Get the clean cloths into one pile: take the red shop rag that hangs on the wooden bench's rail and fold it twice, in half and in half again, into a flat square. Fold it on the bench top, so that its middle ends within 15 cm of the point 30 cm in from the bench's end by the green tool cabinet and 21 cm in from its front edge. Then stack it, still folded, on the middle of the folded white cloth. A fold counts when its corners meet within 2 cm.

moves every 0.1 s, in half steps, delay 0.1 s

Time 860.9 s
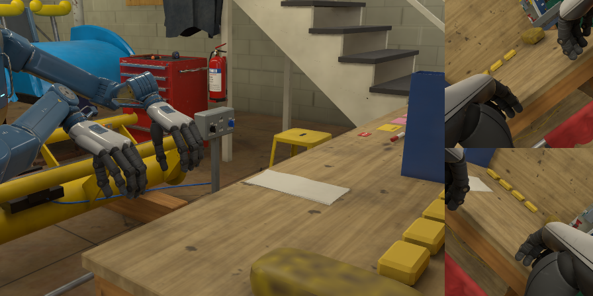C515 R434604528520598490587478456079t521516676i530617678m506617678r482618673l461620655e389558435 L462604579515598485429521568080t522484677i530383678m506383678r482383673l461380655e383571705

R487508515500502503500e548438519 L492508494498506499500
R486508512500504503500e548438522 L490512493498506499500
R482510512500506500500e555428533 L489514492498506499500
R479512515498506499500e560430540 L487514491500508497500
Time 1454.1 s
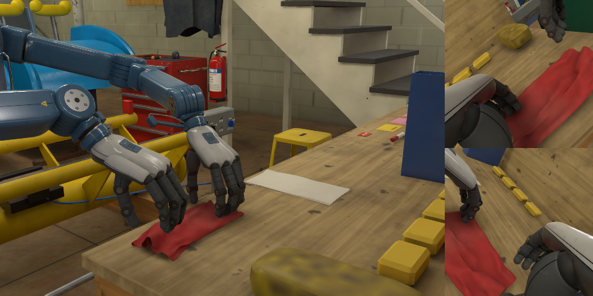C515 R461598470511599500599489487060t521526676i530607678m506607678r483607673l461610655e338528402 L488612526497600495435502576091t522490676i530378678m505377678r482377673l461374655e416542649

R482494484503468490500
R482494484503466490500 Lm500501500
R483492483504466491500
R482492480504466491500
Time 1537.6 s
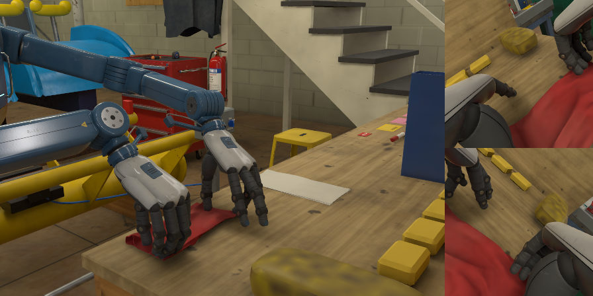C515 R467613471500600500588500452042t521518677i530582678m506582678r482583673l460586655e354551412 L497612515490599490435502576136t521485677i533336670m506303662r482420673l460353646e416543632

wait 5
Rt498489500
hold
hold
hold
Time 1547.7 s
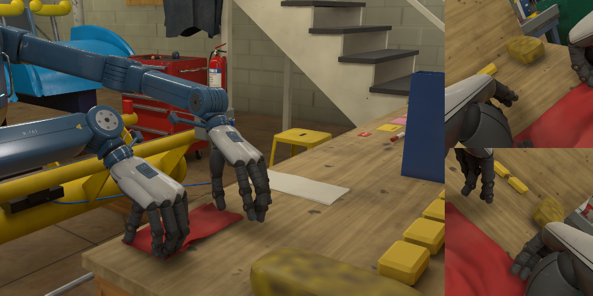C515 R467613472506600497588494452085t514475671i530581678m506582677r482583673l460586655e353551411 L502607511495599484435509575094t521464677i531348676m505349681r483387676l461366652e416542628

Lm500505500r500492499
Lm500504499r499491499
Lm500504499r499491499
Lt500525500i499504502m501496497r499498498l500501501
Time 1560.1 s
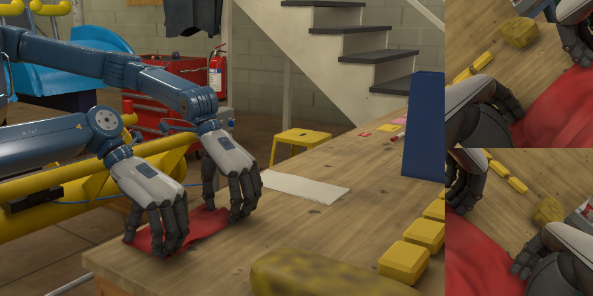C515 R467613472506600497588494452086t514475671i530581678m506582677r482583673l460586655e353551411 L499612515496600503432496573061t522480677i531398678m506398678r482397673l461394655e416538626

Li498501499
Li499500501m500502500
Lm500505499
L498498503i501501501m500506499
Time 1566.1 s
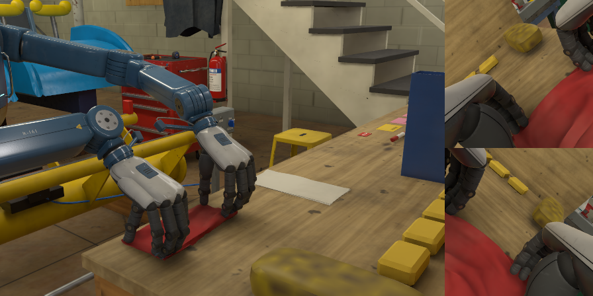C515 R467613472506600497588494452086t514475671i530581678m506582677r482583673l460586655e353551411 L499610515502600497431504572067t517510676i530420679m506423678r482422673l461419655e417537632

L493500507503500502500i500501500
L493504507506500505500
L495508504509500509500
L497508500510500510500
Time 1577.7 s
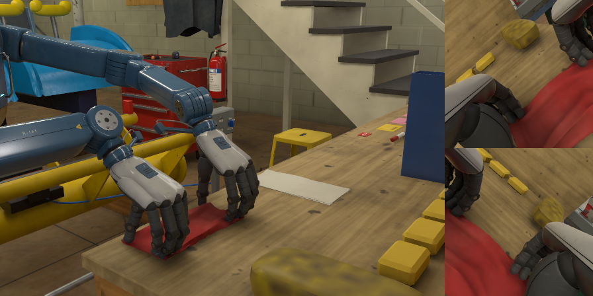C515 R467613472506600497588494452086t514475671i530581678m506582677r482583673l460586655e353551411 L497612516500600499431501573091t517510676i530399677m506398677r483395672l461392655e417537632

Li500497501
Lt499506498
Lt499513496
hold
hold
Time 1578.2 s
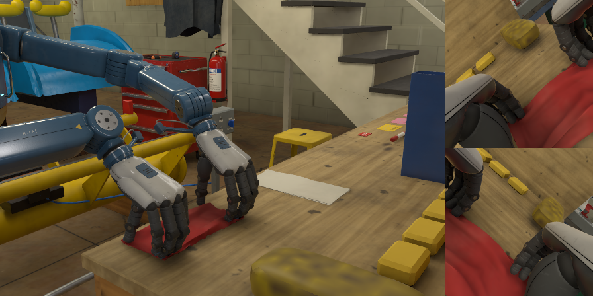C515 R467613472506600497588494452086t514475671i530581678m506582677r482583673l460586655e353551411 L497612517500600499431501573100t516519674i530399677m505397677r483395672l461392655e417537632

hold
hold
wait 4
L499506502506500505500
L500504500511500508500
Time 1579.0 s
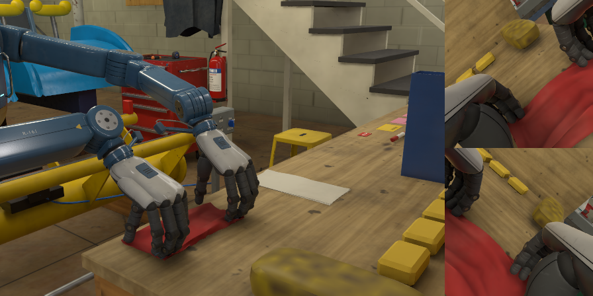C515 R467613472506600497588494452086t514475671i530581678m506582677r482583673l460586655e353551411 L497612517500600499431500572104t516523672i530399677m506397677r483395672l461392655e417537632

L501504498513500512500
L501504498512500511500
L497504500510500507500
hold
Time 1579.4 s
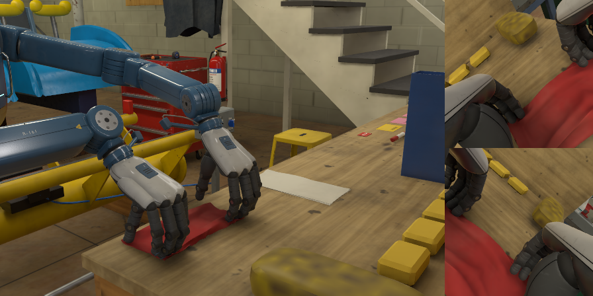C515 R467613472506600497588494452086t514475671i530581678m506582677r482583673l460586655e353551411 L498611516493600506432490572104t516523672i530399677m506397677r483395672l461392655e416535624

hold
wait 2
Lt502488504
hold
Lt502489503
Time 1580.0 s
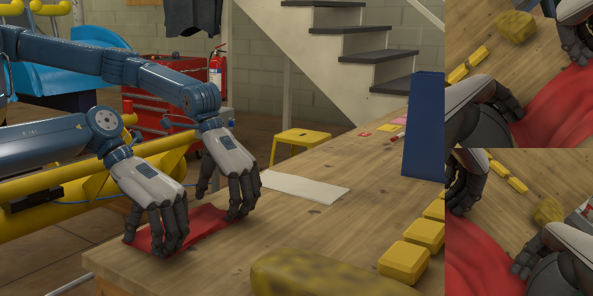C515 R467613472506600497588494452086t514475671i530581678m506582677r482583673l460586655e353551411 L497611516492599507432489572102t516521673i530399677m505397677r483395672l461392655e416535622

Lt501493501
Lt501493501
Lt501491501
Lt502491501
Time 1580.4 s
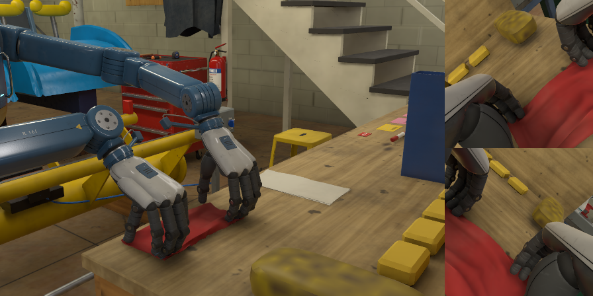C515 R467613472506600497588494452086t514475671i530581678m506582677r482583673l460586655e353551411 L497611516492599507432489572087t519506676i530399677m506397677r483395672l461392655e416535622

Lt501493500
hold
hold
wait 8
L496508505498500499500
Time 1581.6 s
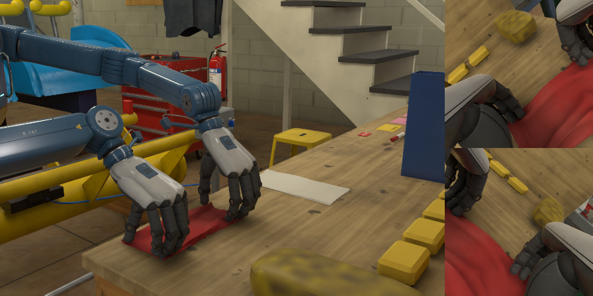C515 R467613472506600497588494452086t514475671i530581678m506582677r482583673l460586655e353551411 L497611516492599507432489572079t520498677i530399677m506397677r483395672l461392655e416535622

L495510504498500496500
hold
L496508505500500500500
hold
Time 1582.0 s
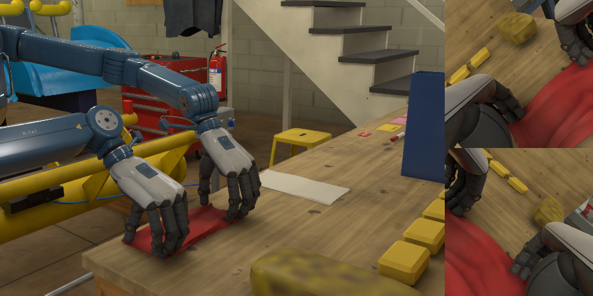C515 R467613472506600497588494452086t514475671i530581678m506582678r482583673l460586655e353551411 L497611516495600506431492572079t520498677i530399677m506397677r483395672l461392655e417535625

hold
hold
Lt501493500
hold
hold
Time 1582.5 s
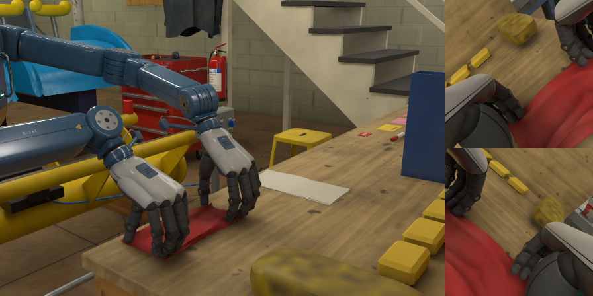C515 R467613472506600497588494452086t514475671i530581678m506582677r482583673l460586655e353551411 L497612516495600505431493572078t520497677i530399677m506397677r483395672l461392655e417536625

hold
hold
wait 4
L496508505497500498500
L494510505493500493500
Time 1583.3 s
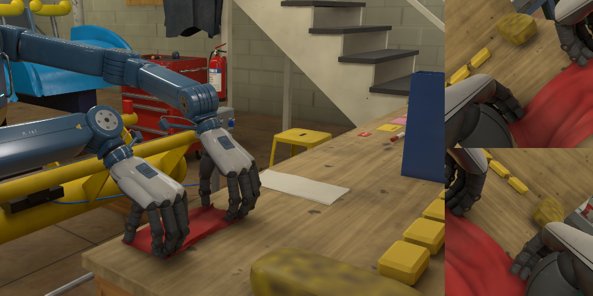C515 R467613472506600497588494452086t514475671i530581678m506582677r482583673l460586655e353551411 L497612516495600505431493572072t521491677i530399677m506397677r483395672l461392655e417536625

L495512506491500491500
L495510506493500493500
L495510504495500496500
Le499506492
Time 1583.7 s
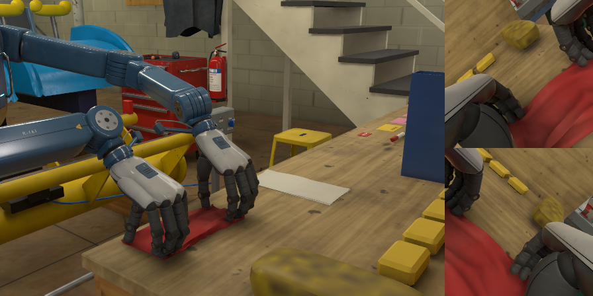C515 R467613472506600497588494452086t514475671i530581678m506582677r482583673l460586655e353551411 L497612516502600499431502573073t521491677i530397678m506396677r483395672l461392655e417538632

hold
Lt500501500
hold
Lt499507500
Lt498510500
Lt498510500
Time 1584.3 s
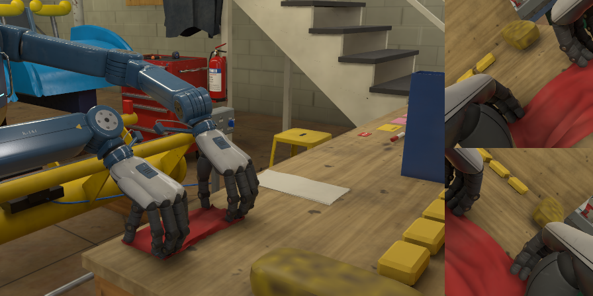C515 R467613472506600497588494452086t514475671i530581678m506582677r482583673l460586655e353551411 L497612516501600498431502573075t520493677i530397678m506396677r483395672l461392655e417537632

Lt498510500
L496508505t497510499
Lt497512498
Lt498514497
Lt501503499
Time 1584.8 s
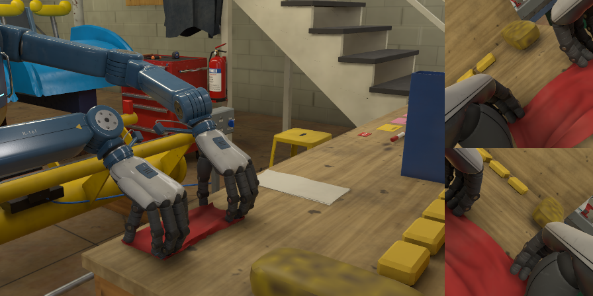C515 R467613472506600497588494452086t514475671i530581678m506582677r482583673l460586655e353551411 L497612516501600498431502573088t517506676i530397678m506397677r483395672l461392655e417537633

Lt502497501
Lt502493502
hold
Lt501496501
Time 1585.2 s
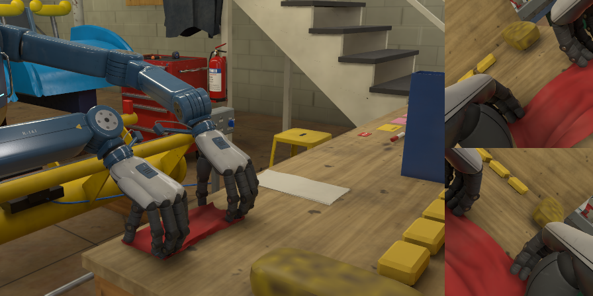C515 R467613472506600497588494452086t514475671i530581678m506582677r482583673l460586655e353551411 L497612516502600497431503573090t518508676i530397678m506397677r483395672l461392655e417538633

Lt501494501
Lt501493500
Lt501493500
Lt500494500
Lt499497501
L498508503502500501500t499494501
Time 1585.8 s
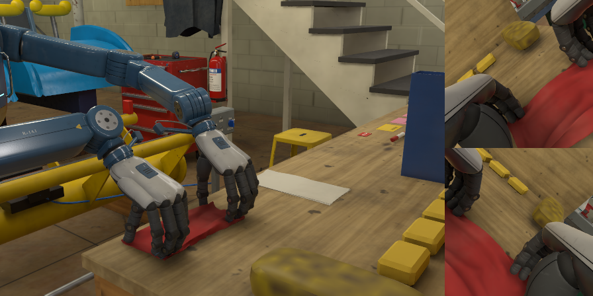C515 R467613472506600497588494452086t514475671i530581678m506582677r482583673l460586655e353551411 L497612516501600498431503573084t519502676i530397678m506396677r483395672l461392655e417538633

L499506502506500505500t500490502
L500504500510500507500t500490502
L500504500511500508500t500502500
L499502502511500508500t500510499
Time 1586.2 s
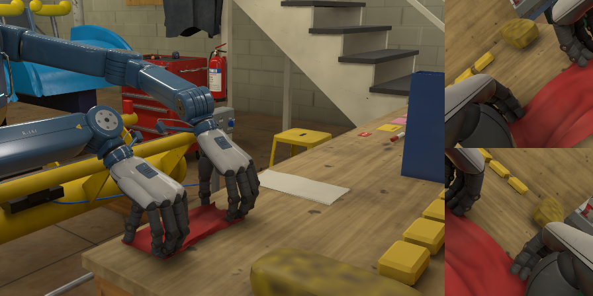C515 R467613472506600497588494452086t514475671i530581678m506582677r482583673l460586655e353551411 L497612516498600501431498573075t519493678i530397678m506397677r483395672l461392655e417537629

L498504503t500512498
hold
hold
hold
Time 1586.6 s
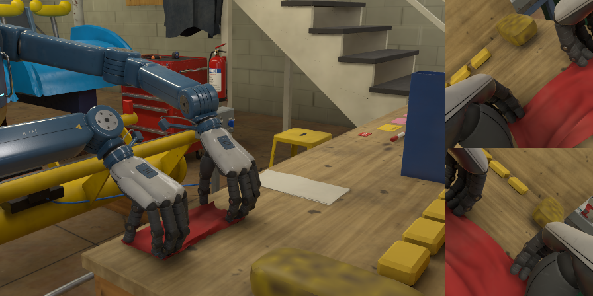C515 R467613472506600497588494452086t514475671i530581678m506582677r482583673l460586655e353551411 L497611516495600505432493573086t518504677i530397678m506396677r483395672l461392655e417535625

L496506505503500502500t503487500
Lt503481501
Lt503482500
Lt502487500
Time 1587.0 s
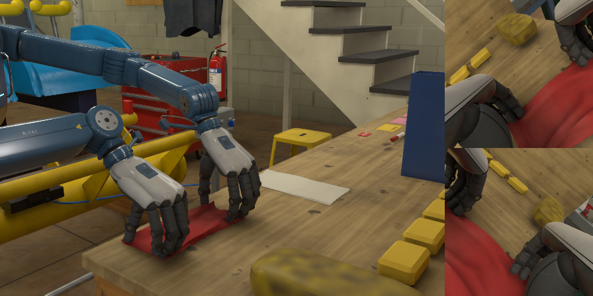C515 R467613472506600497588494452086t514475671i530581678m506582677r482583673l460586655e353551411 L497611516495600505432493573076t520494677i530397678m506396677r483395672l461392655e417535625

hold
hold
hold
hold
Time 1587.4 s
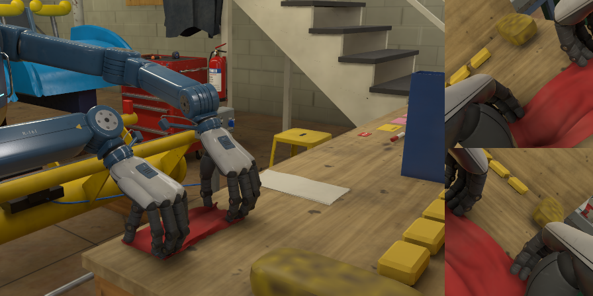C515 R467613472506600497588494452086t514475671i530581678m506582677r482583673l460586655e353551411 L497611516495600505432493573063t522481677i530397678m506396677r483395672l461392655e417535625

hold
Lt501491500
hold
Lt501492500
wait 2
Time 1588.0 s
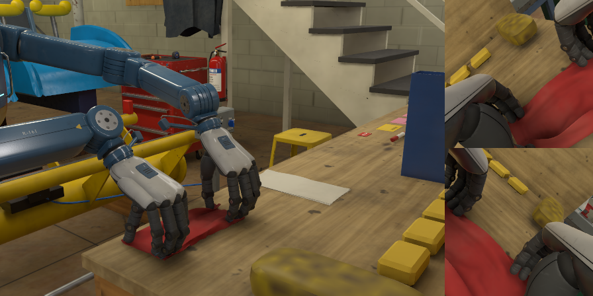C515 R467613472506600497588494452086t514475671i530581678m506582677r482583673l460586655e353551411 L497611516495600505432493573054t523472677i530397678m506396677r483395672l461392655e417535625

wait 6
L496510505498500496500
L495512506491500491500
L493512510490498490500
L494512508490498493500
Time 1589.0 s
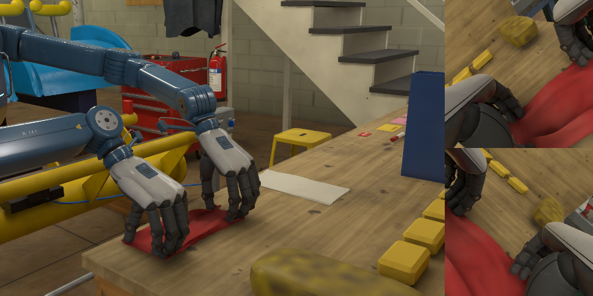C515 R467613472506600497588494452086t514475671i530581678m506582677r482583673l460586655e353551411 L497612516498600502432498573053t524472677i530397678m506397677r483395672l461392655e417536629

L495510504494500495500
hold
L496512502
hold
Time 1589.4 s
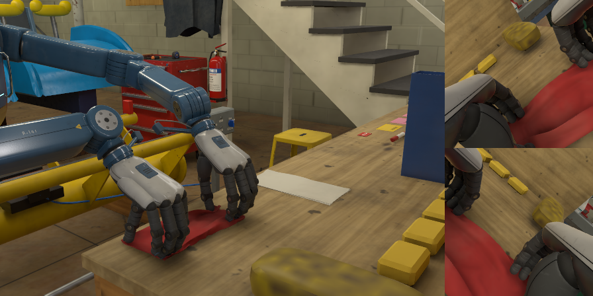C515 R467613472506600497588494452086t514475671i530582678m506582678r482583673l460586655e353551411 L497612516502600497431503572054t523471677i530396678m506396678r483395672l461392655e417538634

hold
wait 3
Lt498517500
hold
hold
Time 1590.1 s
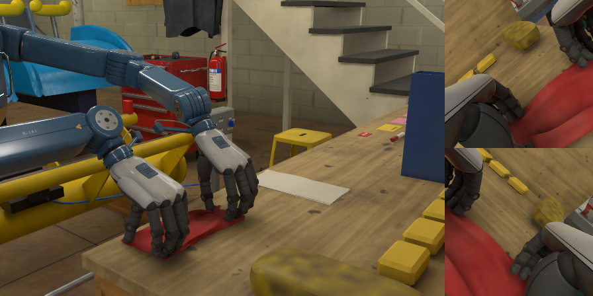C515 R467613472506600497588494452086t514475671i530581678m506582678r482583673l460586655e353551411 L497612516502600498431503572054t523472677i530396678m506396678r483395672l461392655e417538633

hold
hold
hold
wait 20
L499510504503500502500
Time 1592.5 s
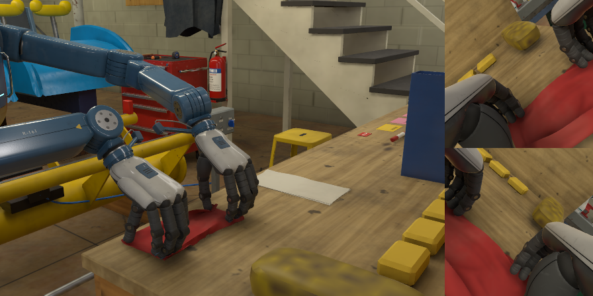C515 R467613472506600497588494452086t514475671i530581678m506582677r482583673l460586655e353551411 L497612516502600498431503572065t521482676i530396678m506396678r483395672l461392655e417538633

L500508503506500505500e498494469
L499506502503500502500
L496506505502500501500
hold
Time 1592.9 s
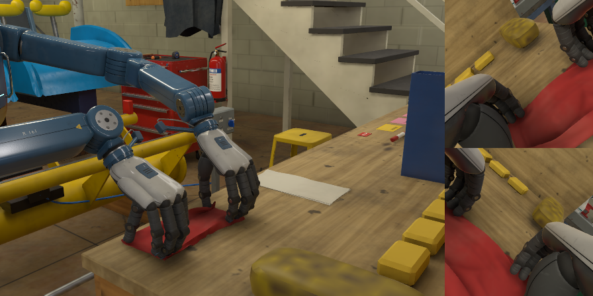C515 R467613472506600497588494452086t514475671i530581678m506582677r482583673l460586655e353551411 L497612516499600501431499572069t521487677i530397678m506397677r483395672l461392655e417536630

hold
hold
Lt500504500
Lt499510500
Lt499510500
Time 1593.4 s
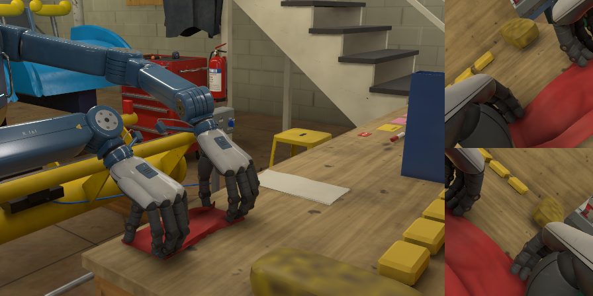C515 R467613472506600497588494452086t514475671i530581678m506582677r482583673l460586655e353551411 L497612516499600500431499573070t521488677i530396678m506396677r483395672l461392655e417536630

Lt499509500
Lt499506500
hold
hold
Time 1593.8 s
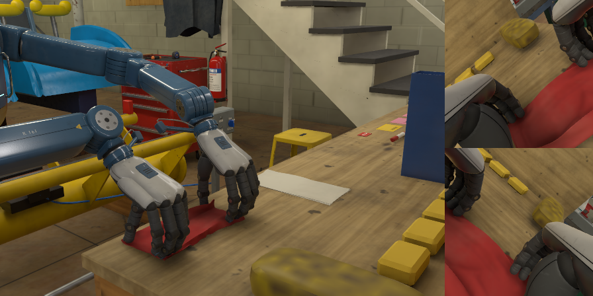C515 R467613472506600497588494452086t514475671i530581678m506582677r482583673l460586655e353551411 L497612516499600500431499573083t519500677i530396678m506396677r483395672l461392655e417536630

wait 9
L500506500508500506500
L501502498513500512500
L502500497518500516500
L502500497522500518500
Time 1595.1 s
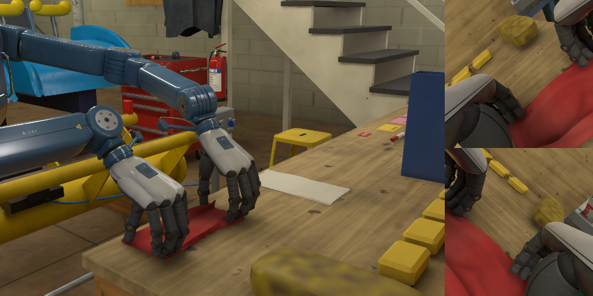C515 R467613472506600497588493452086t514475671i530581678m506582678r482583673l460586655e353551411 L498612516495600504432494573083t519502677i530397678m506397677r483395672l461392655e417535625

L503500500521500515500
L500502500518500513500
L496504502
L494506505506500502500
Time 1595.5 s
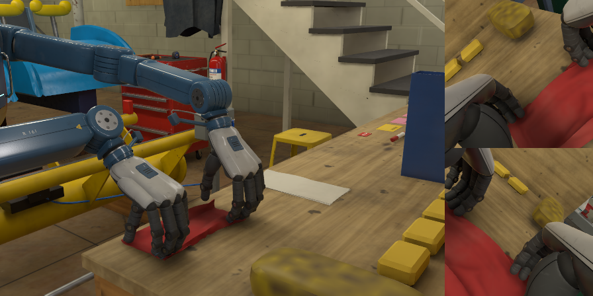C515 R467613472506600497588494452086t514475671i530581678m506582677r482583673l460586655e353551411 L498610515483597516434477571083t519502677i530397678m506397677r483395672l461392655e413532606

hold
L495506506
R496506502
Lt502488500
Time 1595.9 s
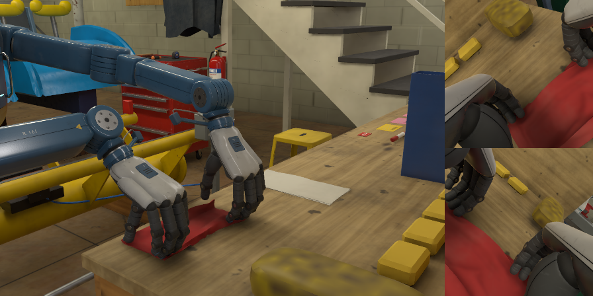C515 R467613472506600497588494452086t514475671i530581678m506582677r482583673l460586655e353551411 L498610515482597517434475571083t519502677i530398678m506397677r483395672l461392655e412531605

Lt504473501
Lt503477502
Lt502480501
Lt502481500
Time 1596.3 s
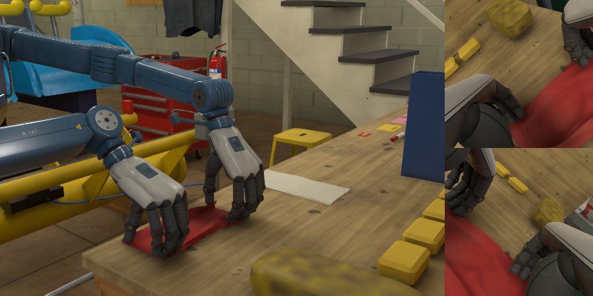C515 R467613472506600497588494452086t514475671i530581678m506582677r482583673l460586655e353551411 L498610515483597518434475571059t523478678i530398678m506397677r483395672l461392655e412531605

Lt502480499
Lt502482499
hold
hold
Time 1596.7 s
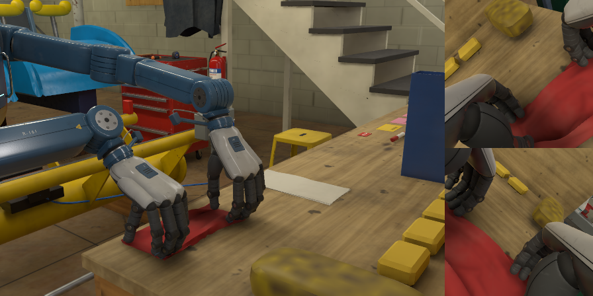C515 R467613472506600497588494452086t514475671i530581678m506582677r482583673l460586655e353551411 L498610515483597518434475571037t525455678i530398678m506397677r483395672l461392655e412531605

hold
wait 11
Lt502484497
hold
hold
